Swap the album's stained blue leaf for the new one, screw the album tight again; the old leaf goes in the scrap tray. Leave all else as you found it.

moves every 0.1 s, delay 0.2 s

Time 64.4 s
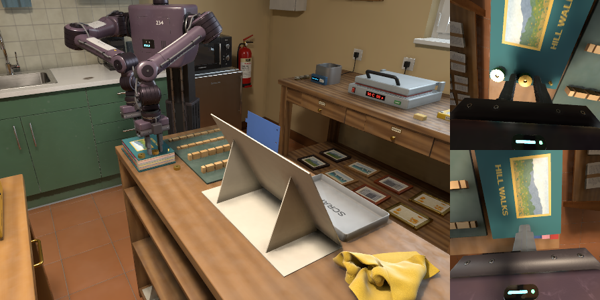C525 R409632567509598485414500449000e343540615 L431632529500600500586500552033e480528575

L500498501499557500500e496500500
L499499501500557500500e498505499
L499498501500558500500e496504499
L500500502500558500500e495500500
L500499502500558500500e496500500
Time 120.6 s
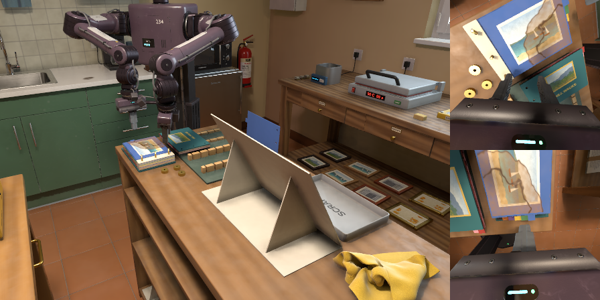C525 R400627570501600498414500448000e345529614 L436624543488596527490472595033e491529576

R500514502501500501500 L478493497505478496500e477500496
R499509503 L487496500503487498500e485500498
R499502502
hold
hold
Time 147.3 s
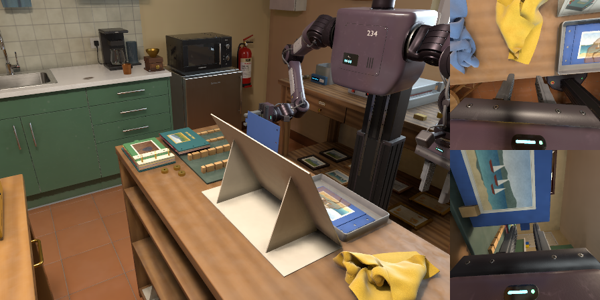C525 R517621584414498449502400501030e579569669 L612601408500600500466500594040e677520440

hold
hold
R501500501
hold
hold
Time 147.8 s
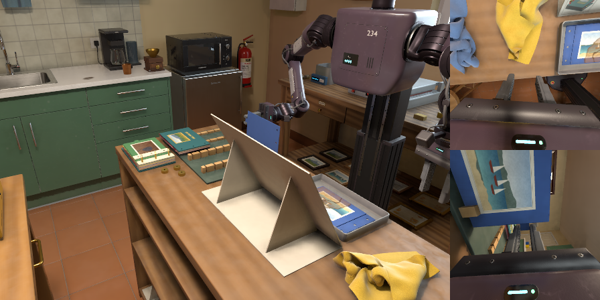C525 R517621584414498449502400501016e579568669 L612601408500600500466500594040e677520440

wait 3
Re505502500
Re518503502
R501500500500500500500e529504502
Re535505501
Re537505499
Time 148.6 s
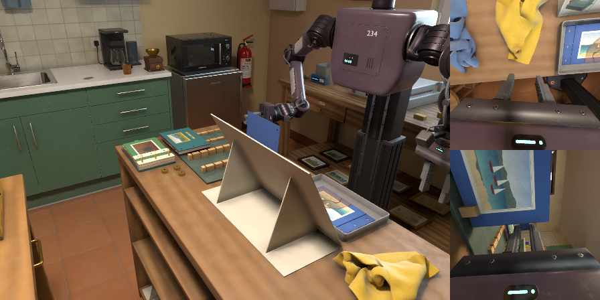C525 R517621584414498449502400501016e583569669 L612601408500600500466500594040e677521440

Re538506496
Re539506493
Re538506490
Re538507487
Re537508484
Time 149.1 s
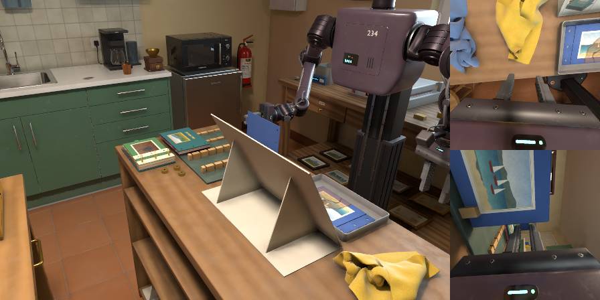C525 R517621583414498449502400501016e607572667 L612601408500600500466500594040e677520440

Re535508482
Re534508479
R500500502e532509476
Re530509474
Re527509472
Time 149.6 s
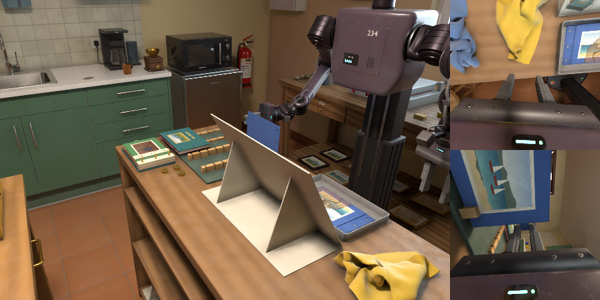C525 R517621583414498449502400501016e627577656 L612601408500600500466500594040e677520440

Re524509470
Re522510467
Re519510466
Re516510465
R500499502e513509466
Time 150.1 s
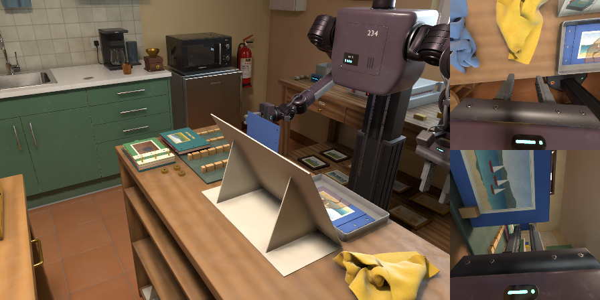C525 R517621583414498449502400501016e638581642 L612601408500600500466500594040e677520440

R501491502e510503479
R500482501
R498478499
R494477496501500498500
R483478485503501493500
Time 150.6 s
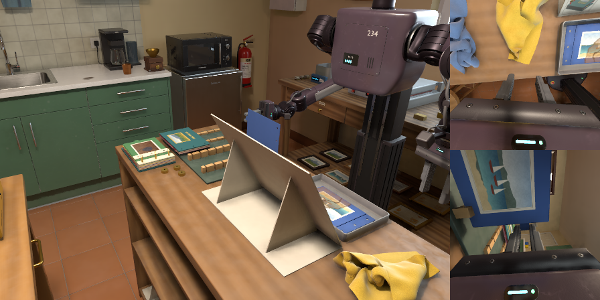C525 R517617583414498449502400500016e645583630 L612601408500600500466499594040e677520440

R475482475506500488500
R482489475510494485500
R494497481513488483500
R503502488514485483500
R507504492514484484500
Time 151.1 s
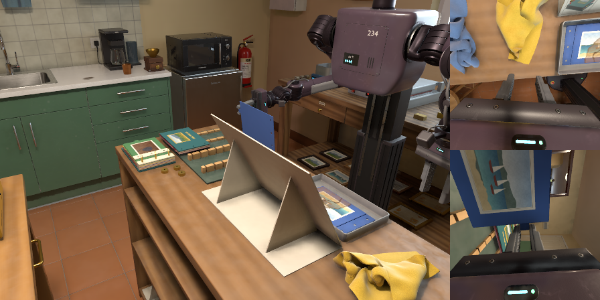C525 R508607572419522446483402486016e635588636 L612601407500600501466499594040e677520440

R508505492514483484500
R509506490514484483500
R512506484515492482500
R516505476515501483500e416498508
R517504477513504487500e418494498
